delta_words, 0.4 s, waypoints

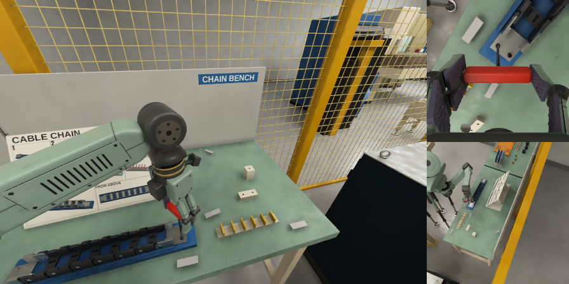R -91 362 247, 0 100 0, -78 0 62, 79. Base. Head -20 31. Camera 503, 0 52 85, 100 0 0

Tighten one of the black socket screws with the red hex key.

R down 1 near 1 cw 50 close 9
